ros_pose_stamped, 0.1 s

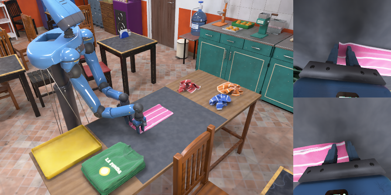R 525 -316 813, 2 1 -100, -76 -65 -2, 33. L 431 -207 815, 12 -13 -98, 76 65 1, 27. Base. Camera 617 -1591 1981, -2 83 -56, 100 0 -3
right_pose: {position: {x: 0.5250, y: -0.3162, z: 0.8134}, orientation: {x: -0.908, y: 0.419, z: -0.007, w: 0.010}}
right_gripper: {position: 0.0331}
left_pose: {position: {x: 0.4309, y: -0.2072, z: 0.8153}, orientation: {x: 0.417, y: 0.905, z: -0.031, w: 0.083}}
left_gripper: {position: 0.0272}
base: {forward: 0.0000, left: 0.0000, turn_left: 0.000}

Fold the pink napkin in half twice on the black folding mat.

right_pose: {position: {x: 0.5247, y: -0.3170, z: 0.8100}, orientation: {x: -0.908, y: 0.419, z: -0.004, w: 0.005}}
right_gripper: {position: 0.0280}
left_pose: {position: {x: 0.4302, y: -0.2075, z: 0.8110}, orientation: {x: 0.416, y: 0.905, z: -0.034, w: 0.080}}
left_gripper: {position: 0.0228}
